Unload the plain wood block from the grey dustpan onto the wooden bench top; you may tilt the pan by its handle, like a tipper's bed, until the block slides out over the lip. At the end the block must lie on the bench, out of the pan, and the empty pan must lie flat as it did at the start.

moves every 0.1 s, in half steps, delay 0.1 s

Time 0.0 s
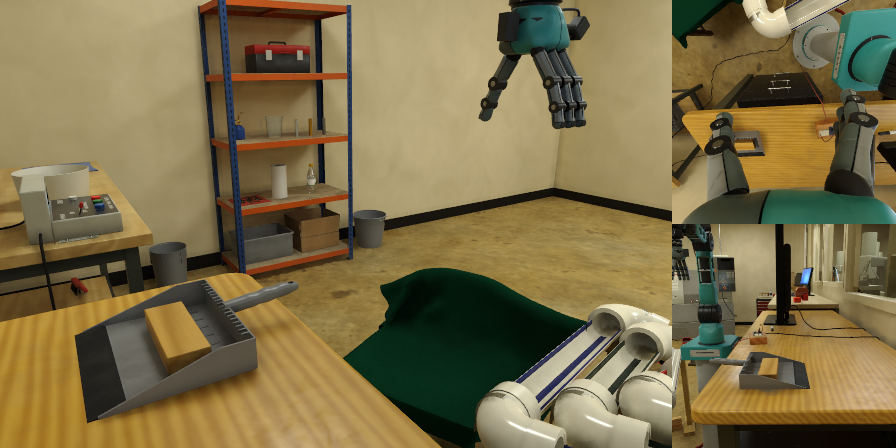C516 R561508407500600500551500414106t500436622i519562623m500562623r481562623

hold
R493504508501490498500t500503500i500496500m500496500r500496500
R483512520504476498500t500507500i500493500m500493500r500493500
R472522539505458499500t500510500i500490500m500490500r500490500
R461528556508442498500t500511499i500490499m500490499r500490499
R453534563510430499500t500509499i500490499m500490499r500490499
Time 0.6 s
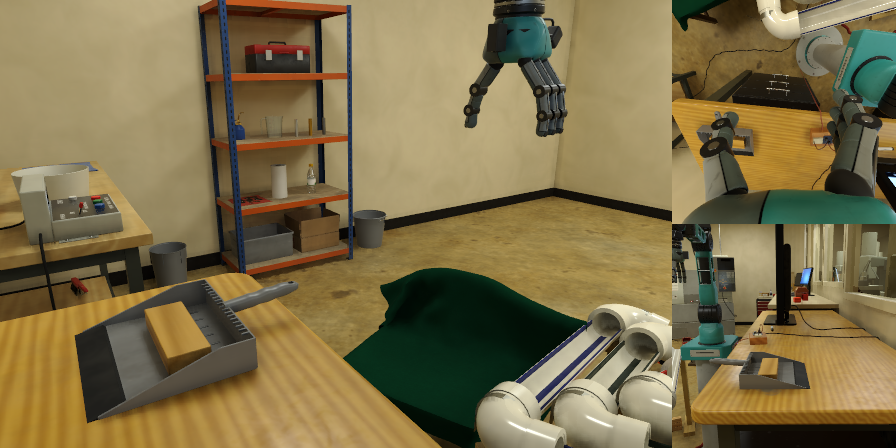C516 R555513415501600504573502432091t500446622i519552624m500552624r481552624

R443534559512426500500t500508500i500490500m500490500r500490500
R440538553511426502500t500506500i500489500m500489500r500489500
R437540550511426502500t500506500i500489500m500489500r500489500
R437540546511426502500t500507500i500495500m500495500r500495500
R433540541511426502500t500508499i500495500m500495500r500495500
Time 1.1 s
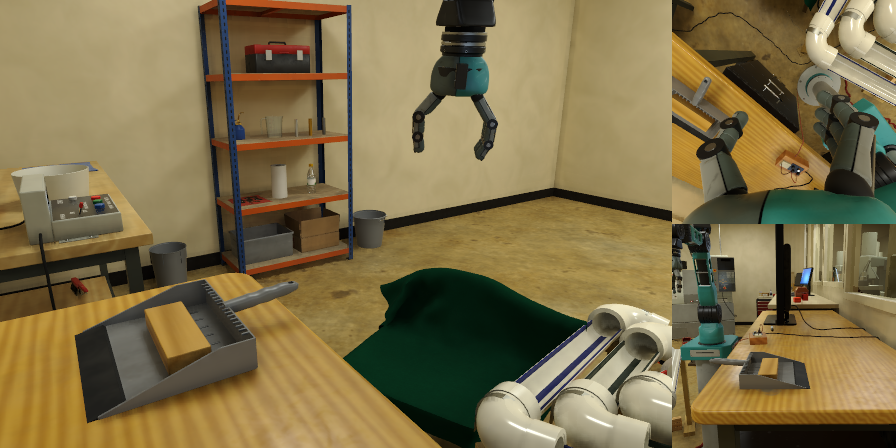C516 R539523429495599512600506494068t500455622i519537623m500537623r481537623

R432542536510426503500t500509499
R429544532509426505500t500502500i500496500m500496500r500496500
R432546527510426506500t500513499i500490499m500490499r500490499
R433548522512426507500t500500501i500499500m500499500r500499500
R431546517511426509500t500502500i500502500m500502500r500502500
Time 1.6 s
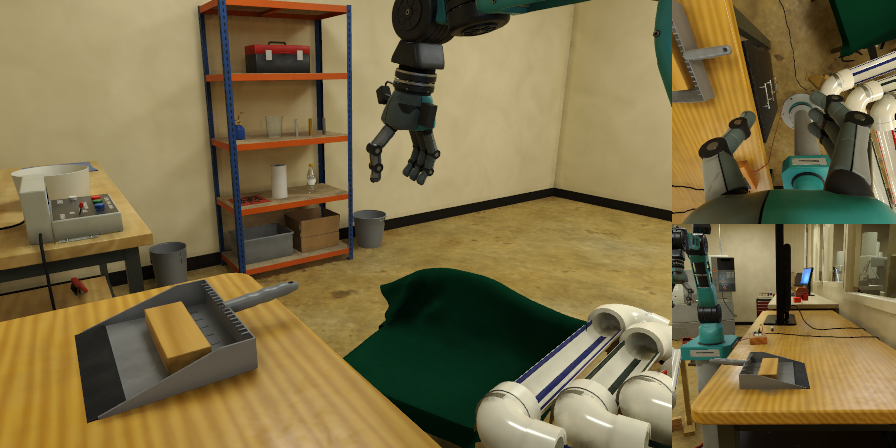C516 R521535436483598513581506559051t500465622i519530623m500530623r481530623

R427548512511428509500
R427548505513428510500
R426548499514428511500
R430546495514428511500
R434546493516428512500
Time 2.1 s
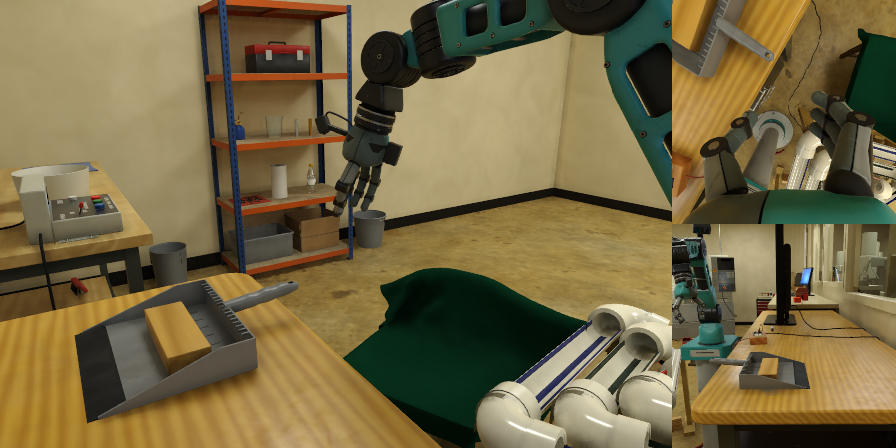C516 R502547437467594507527502596056t500464622i519534623m500534623r481534623

R437548492518428513500
R440552491519428514500
R447552491521432512500
R456550492522438511500
R466542494519448507500
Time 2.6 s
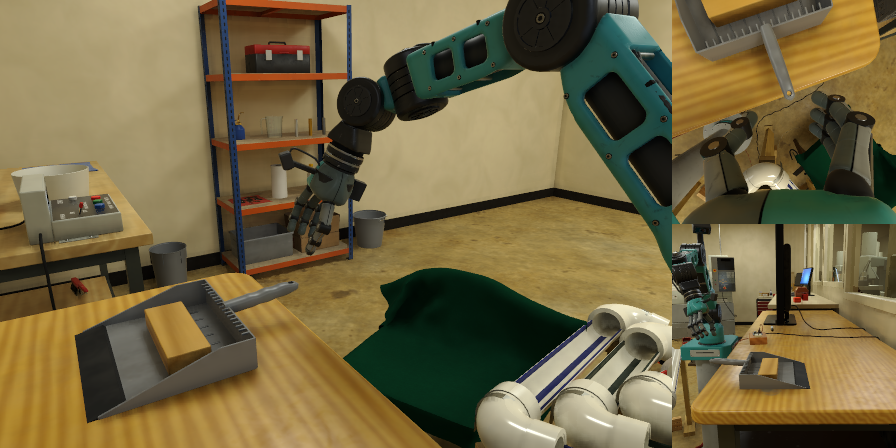C516 R487560435455590499465484592056t500464622i519534623m500534623r481534623

R476532497516462505500
R487518499510478503500
R496508500504490500500
hold
hold
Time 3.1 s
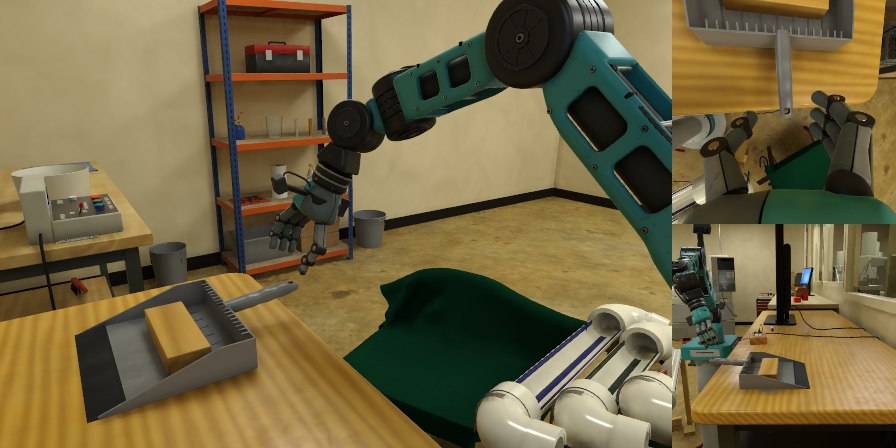C516 R483565435454589497448476582056t500464622i519534623m500534623r481534623

R495512501t500501500
R487526502t500502500i500498500m500498500r500498500
R478544501t500501500i500500501m500500501r500500501
R477552500t500507499i500496500m500496500r500496500
R478552498t500501500i500499500m500499500r500499500
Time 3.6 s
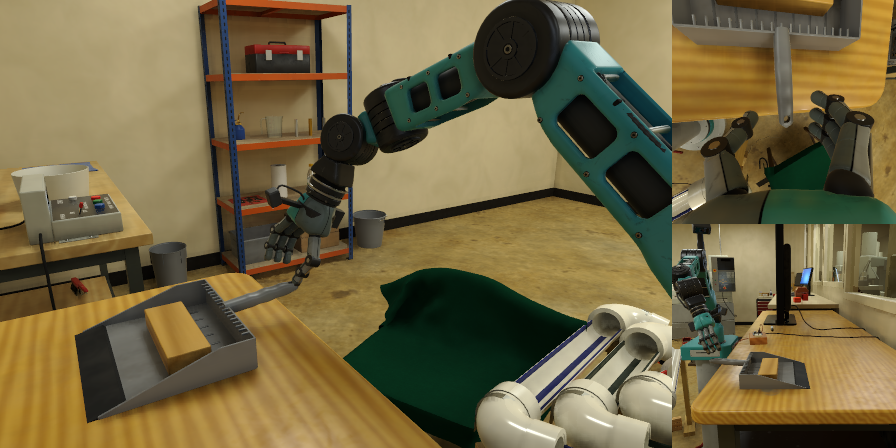C516 R479573435454589497449476582053t500466622i519533623m500533623r481533623

R481544496t500504500i500495500m500495500r500495500
R485534498t500505500i500495500m500495500r500495500
R488524500i500495500m500495500r500495500
R493512500t500505500i500495500m500495500r500495500
Rt500506499
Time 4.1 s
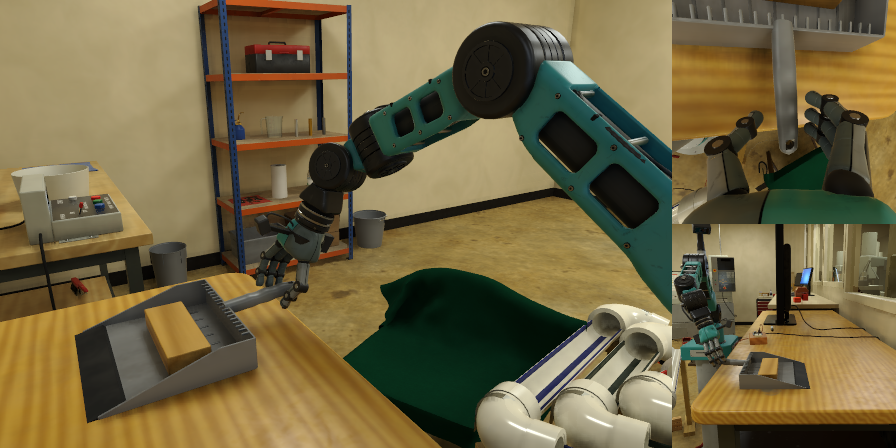C516 R476581434454589497449476582041t500471622i519527623m500527623r481527623

Rt500514497i500492499m500492499r500492499
Rt500502500i500498500m500498500r500498500
Rt500502501i500496500m500496500r500496500
Rt500502501i500495500m500495500r500495500
hold
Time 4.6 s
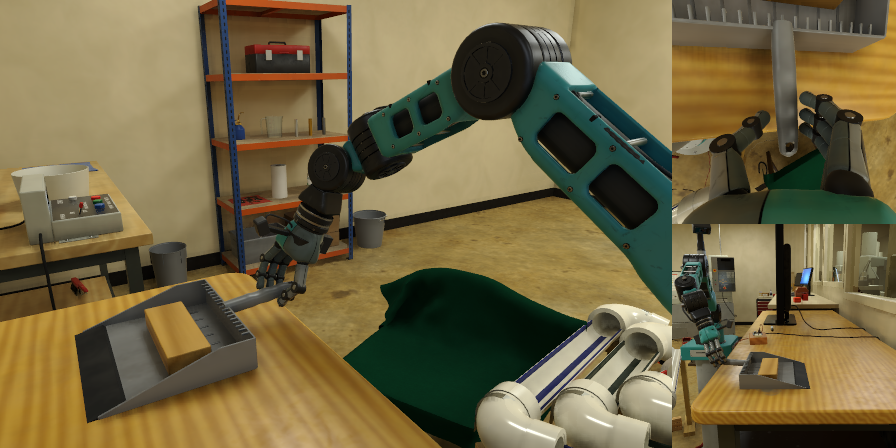C516 R476581434454589497449476582029t500478621i519522623m500521623r481521623

Rt500504500i500499500m500495500r500495500
Rt500504500i500501500m500495500r500495500
Rt500504500m500495500r500495500
Rt500504500m500501500r500495500
Rt500499500m500501500r500495500
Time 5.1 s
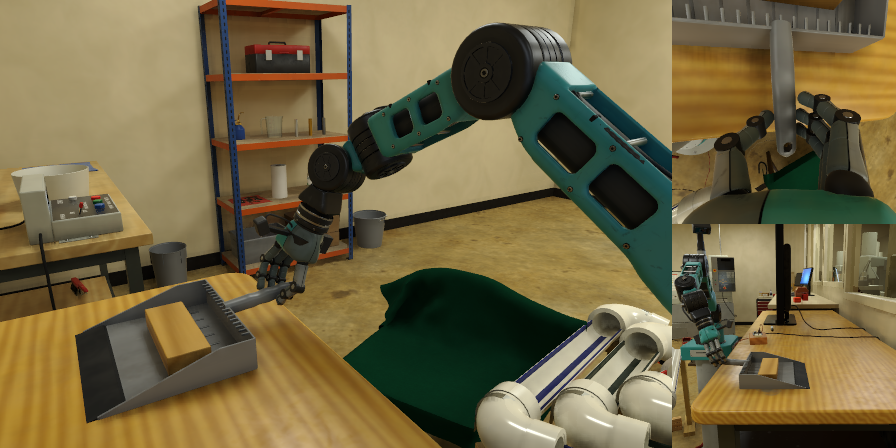C516 R476581434454589497449476582021t500482622i519521623m500518624r481515624

Rt500511496i500493498m500492497r500495498
Rt500522489i500487496m500486495r500488495
Rt500530482i500482494m500481493r500483492
Rt500529483i500484495
R498498499
R492490498501500498500
R485482493502500497500i500484494
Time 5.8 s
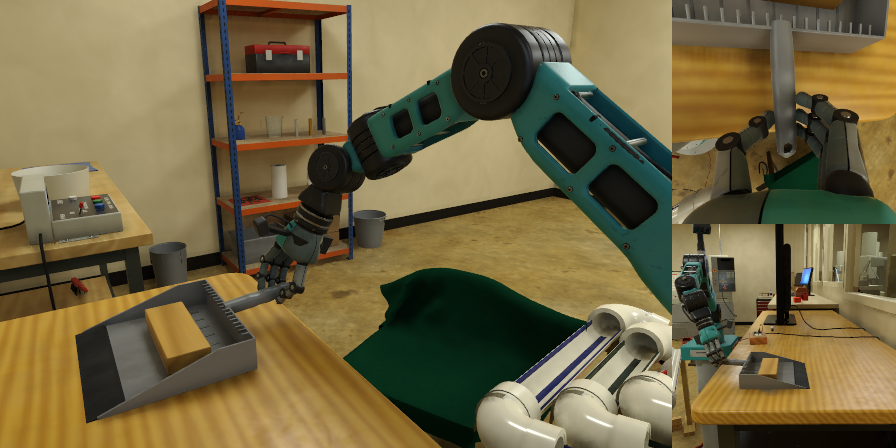C516 R475580434454589498449476582017t500485620i519518623m500516623r481513623

R476472485505500491500
R468464480507500488500
R460456478508500486500
R460454481508500486500i500490497m500481492r500482492
R461454479509500485500
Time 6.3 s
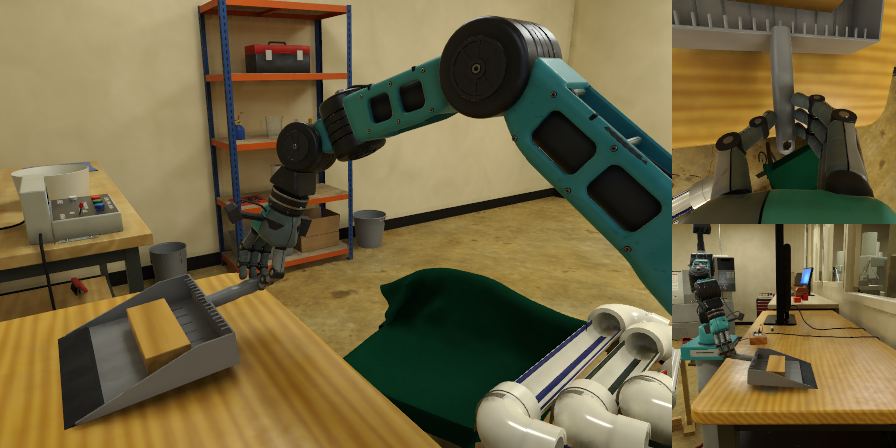C516 R467571430464593503446477581016t500487620i519511620m500517624r481515623

R464454478510500483500t500525486i500492497m500479491
R464454478510500483500t500523487i500496499r500479491
R466454482510500483500
R470458484509502485500
R475462487508502486500
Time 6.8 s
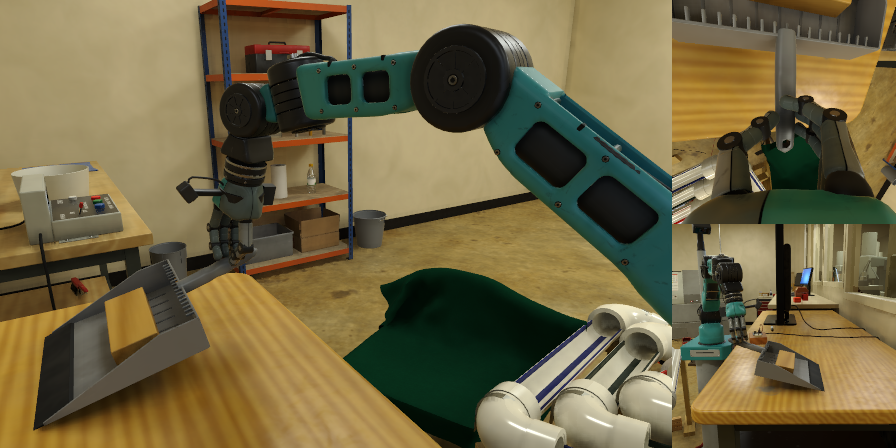C516 R458559425478597511443478579016t500488619i519503618m500518624r481515624

R482470491506500490500
R488480493505500491500
R493490496
hold
hold
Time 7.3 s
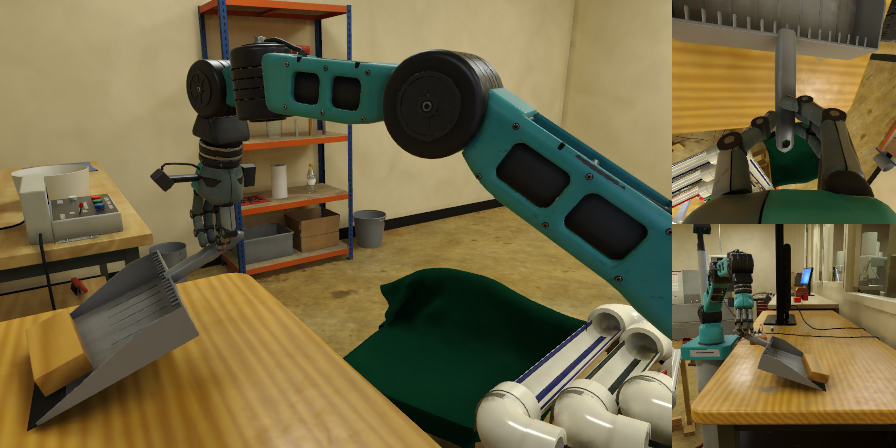C516 R455554423483598515442478578016t500488619i519503618m500518624r481515624

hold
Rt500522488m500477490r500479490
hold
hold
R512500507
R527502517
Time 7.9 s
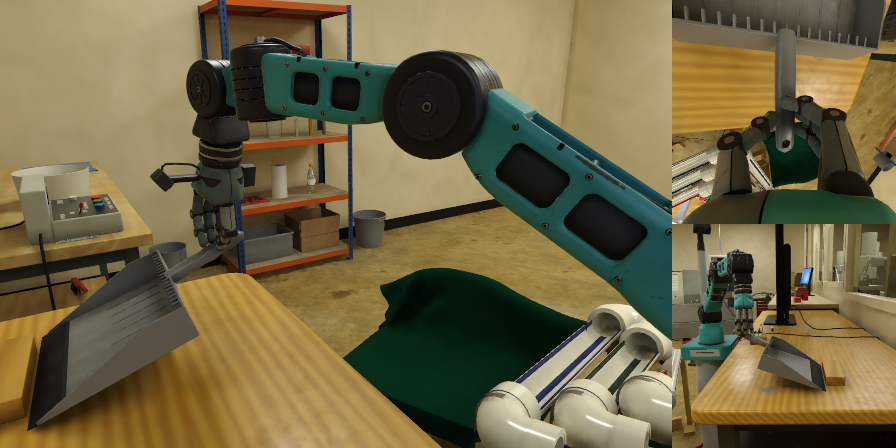C516 R456554423484598515442478578016t500488619i519503618m500518624r481515624

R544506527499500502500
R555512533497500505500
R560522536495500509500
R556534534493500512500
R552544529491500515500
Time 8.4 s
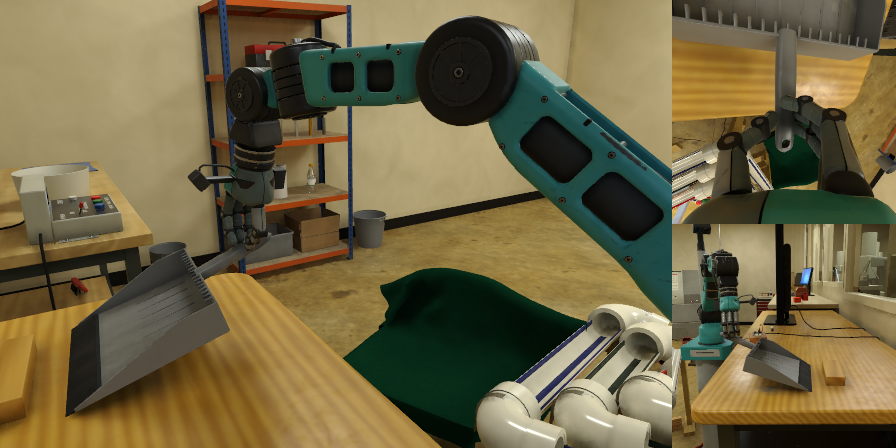C516 R468558431479597512443478579016t500488619i519503618m500518624r481515623

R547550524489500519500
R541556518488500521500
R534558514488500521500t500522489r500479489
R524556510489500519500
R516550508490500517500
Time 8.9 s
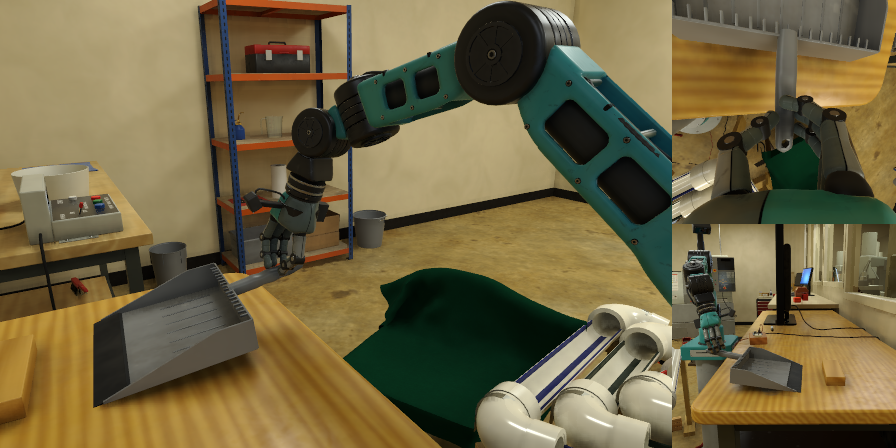C516 R478573436462593503447476581016t500487620i519503618m500517623r481514623

R510538506493500512500
R507526504493500508500t500518492m500483494r500484493
R502516501t500506497m500496499r500495498
R500512500t500500499m500503501r500501500
R498506499t500500499i500501500
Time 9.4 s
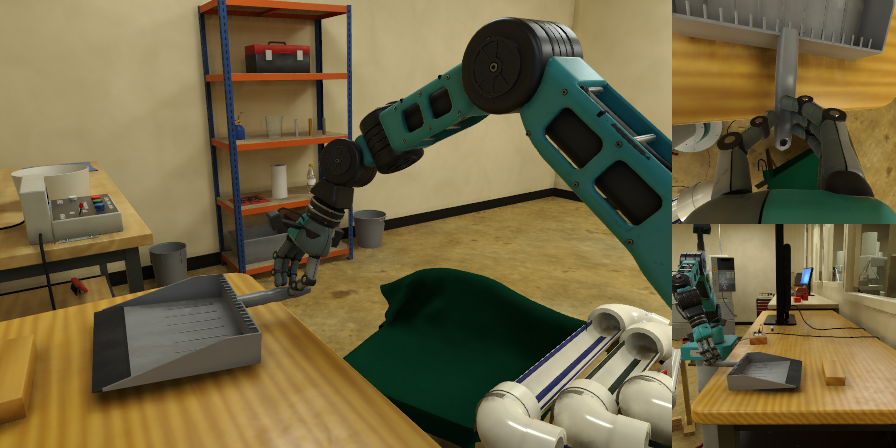C516 R480579437454589498449475582015t500486621i519503618m500515622r481515623

Rt500500499i500502500m500504501r500501500
Rt500500499
Rt500498500i500504501m500505501r500503500
R500502500500500500500t500492501i500511503m500508501r500507500
Rt500486501i500520505m500511500r500510500
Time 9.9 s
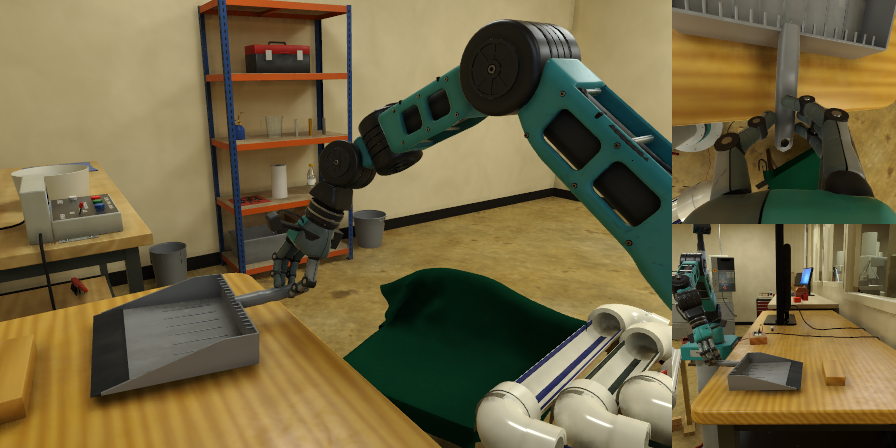C516 R480580437454589498449476582023t500484620i519505618m500521623r481518623

R500502500i500525505m500508500r500509500
Rt500492501i500525504m500503500
hold
Ri500503501
Ri500496500
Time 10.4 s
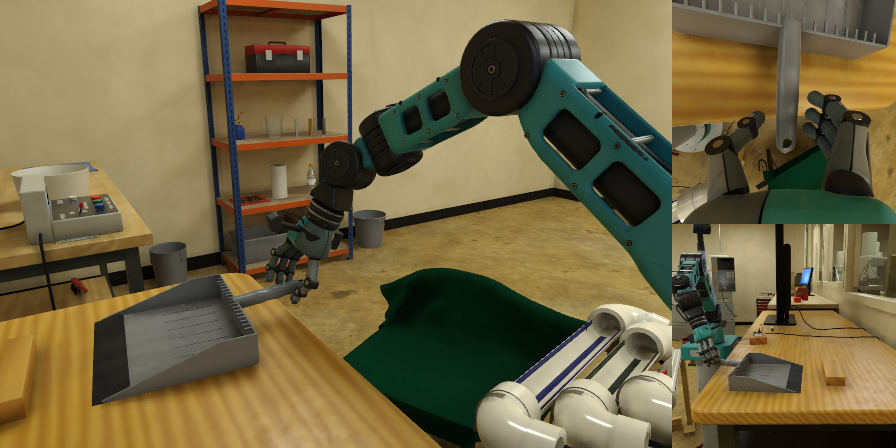C516 R480580437454589498449476582042t500472621i519534624m500529623r481527623

Ri500494500
hold
hold
R506486501
R515470502t500498501i500501500m500501500r500502500
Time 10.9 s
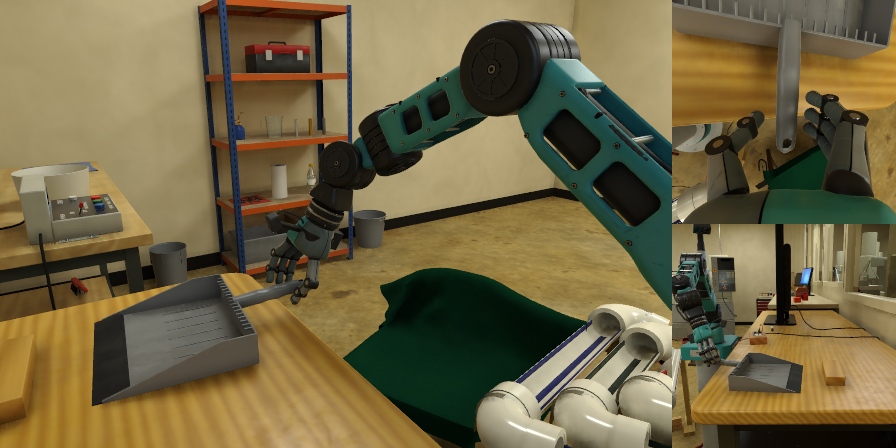C516 R480580437454589498449476582043t500471622i519529624m500528623r481528623

R525452501t500494501i500504500m500505500r500505500
R533440499t500491500i500508500m500508500r500509500
R539432498t500490500i500509500m500509500r500510500
R543430495
R547434489
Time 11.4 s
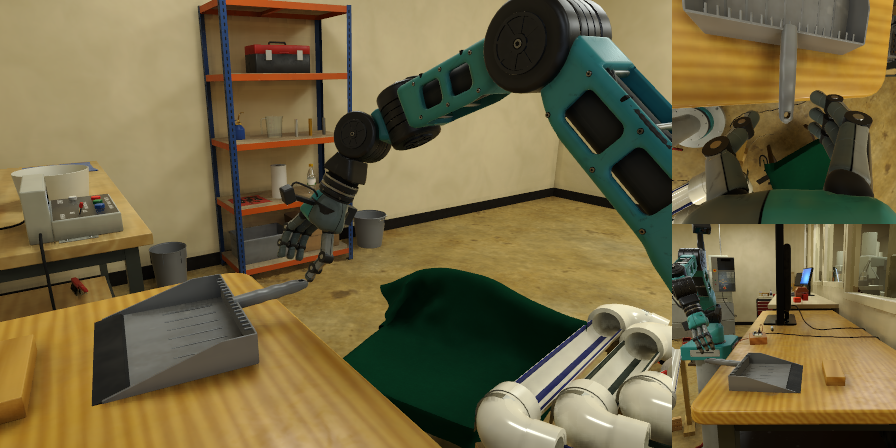C516 R488566437454589498449476582058t500463622i519536624m500536624r481536624

R549440481
R545452480
R536468482
R521484489
hold
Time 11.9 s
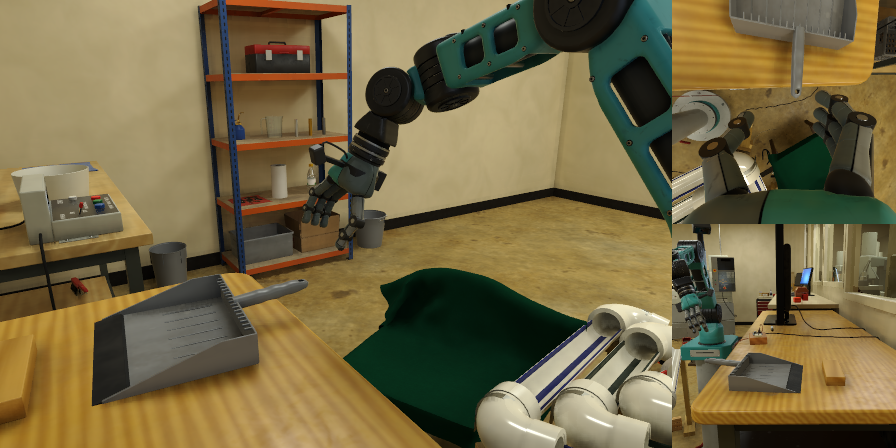C516 R499553433454589498449476582063t500460622i519538624m500538623r481539623

R500500500
hold
hold
hold
hold
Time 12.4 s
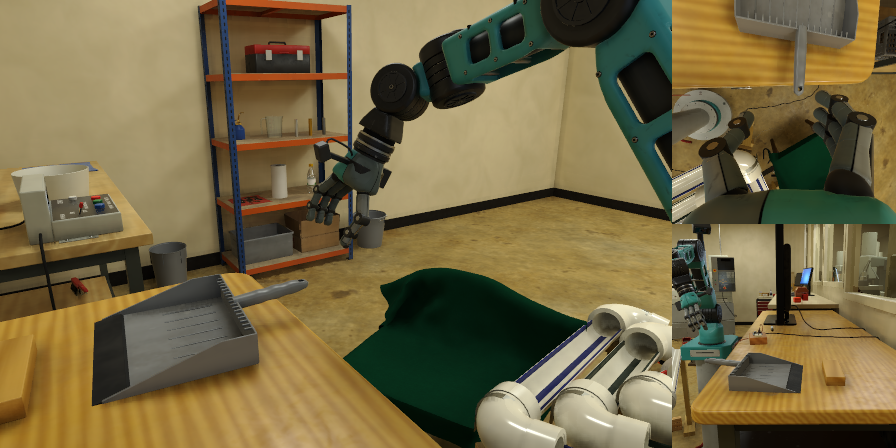C516 R500553433454589498449476582063t500460622i519538624m500538623r481539623

hold
hold
hold
hold
hold
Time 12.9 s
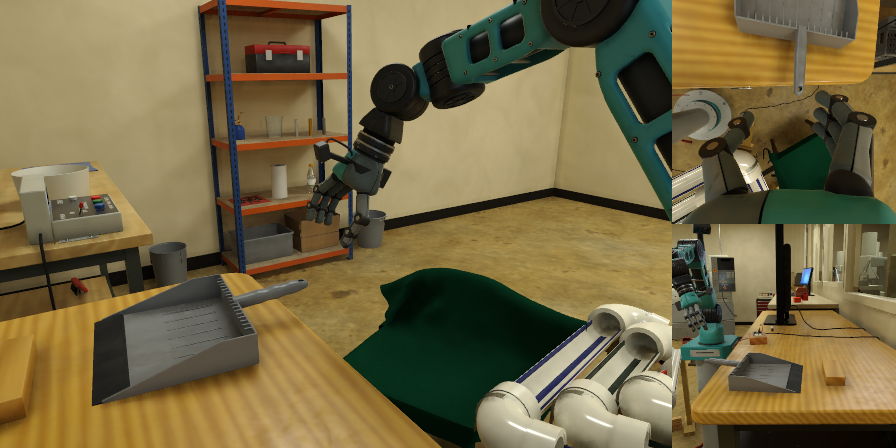C516 R500553433454589498449476582063t500460622i519538624m500538623r481539623

done
